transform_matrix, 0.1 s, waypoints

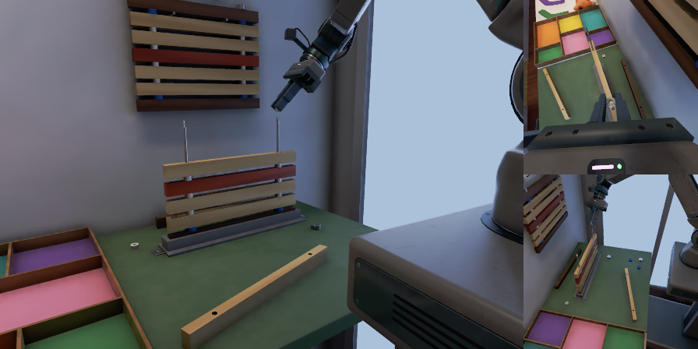R 637 33 301, 10 66 -74, 99 -15 0, 16. Base. Camera -103 461 315, 87 -45 -21, -46 -89 -1
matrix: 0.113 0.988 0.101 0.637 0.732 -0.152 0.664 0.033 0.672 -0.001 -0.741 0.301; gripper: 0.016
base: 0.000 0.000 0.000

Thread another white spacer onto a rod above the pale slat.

matrix: 0.116 0.988 0.102 0.638 0.733 -0.154 0.662 0.034 0.670 -0.002 -0.742 0.296; gripper: 0.011
